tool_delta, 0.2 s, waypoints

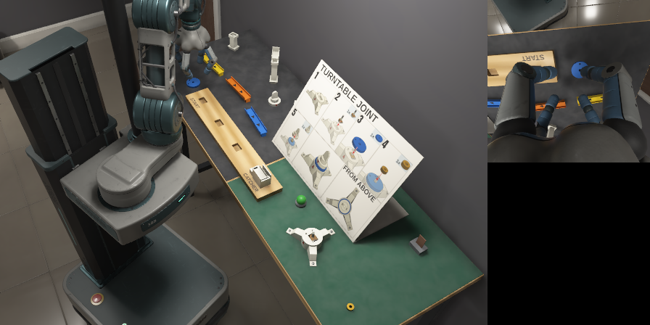R -160 1043 1312, 0 100 -1, 35 1 94, 63, tips 0 -41 158, 41 0 158, 0 41 158, -42 0 158. Base. Camera 1959, 0 76 65, 100 0 0

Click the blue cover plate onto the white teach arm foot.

R521517531499500493499t500500500i500500500m500500500r500500500 B500500500
